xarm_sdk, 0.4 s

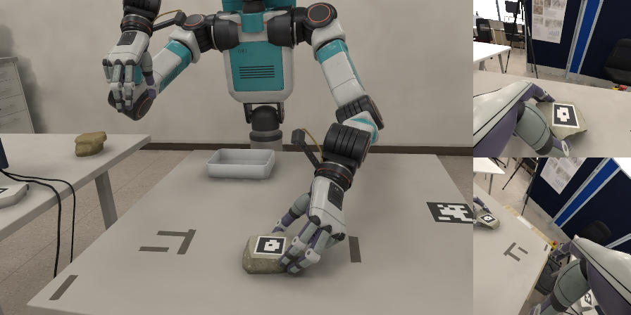R 610 -134 930, 0 0 -100, 100 0 0, 93, tips 15 -10 122, 23 103 119, 6 105 123, -9 32 79, -18 33 71. L 771 179 713, 26 -65 -71, -93 -38 0, 70, tips 15 -4 123, 24 -87 123, 6 -91 123, -8 -29 69, -17 -31 59. Camera 1286 265 1066, -90 -27 -34, -26 96 -7
right.set_servo_cartesian([610.1, -134.3, 930.5, -179.9, 0.0, 90.0])
right.set_gripper_position(850)
right.move_thumb(15.0, -9.9, 122.0)
right.move_index(23.4, 103.4, 119.1)
right.move_middle(6.1, 105.1, 122.9)
right.move_ring(-8.8, 31.7, 79.1)
right.move_little(-18.3, 32.7, 70.9)
left.set_servo_cartesian([771.3, 178.7, 713.3, 179.6, -44.8, -67.6])
left.set_gripper_position(638)
left.move_thumb(15.2, -3.7, 122.6)
left.move_index(23.5, -86.6, 123.0)
left.move_middle(5.7, -90.6, 122.8)
left.move_ring(-8.4, -28.8, 68.8)
left.move_little(-16.8, -30.6, 59.0)

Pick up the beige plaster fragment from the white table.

right.set_servo_cartesian([610.0, -134.3, 930.6, -180.0, 0.0, 90.1])
right.move_thumb(14.8, -9.7, 122.0)
right.move_index(23.3, 103.4, 119.1)
right.move_middle(5.9, 105.1, 122.9)
right.move_ring(-8.8, 31.3, 78.3)
right.move_little(-17.9, 32.9, 71.3)
left.set_servo_cartesian([770.0, 177.4, 729.0, 179.6, -44.8, -67.6])
left.set_gripper_position(499)
left.move_thumb(17.1, -35.8, 118.2)
left.move_index(22.9, -68.9, 122.0)
left.move_middle(5.4, -73.8, 120.7)
left.move_ring(-8.3, -28.6, 64.1)
left.move_little(-16.1, -30.6, 57.8)
